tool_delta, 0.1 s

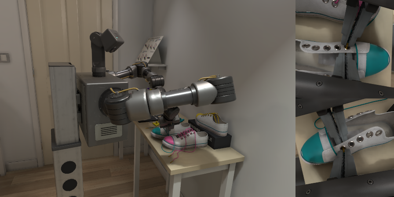R 137 443 1023, 7 78 62, 97 -21 15, 3. L 131 444 1062, 25 90 -36, -97 21 -15, 3. Base. Camera 507, 1 25 97, 100 -4 0

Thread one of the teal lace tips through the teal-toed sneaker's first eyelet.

R500500502500500500515 L500500500500500500503 B500500500
